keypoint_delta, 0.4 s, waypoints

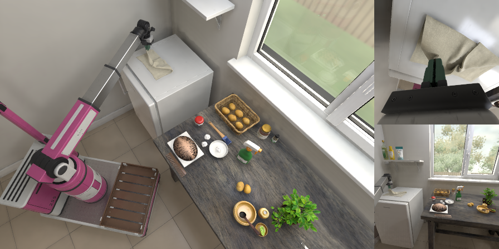R -300 1098 1313, 0 100 1, 96 0 -29, 3. Camera 1200, 0 87 50, 100 0 0

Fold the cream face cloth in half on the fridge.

R460504500531500494541492501
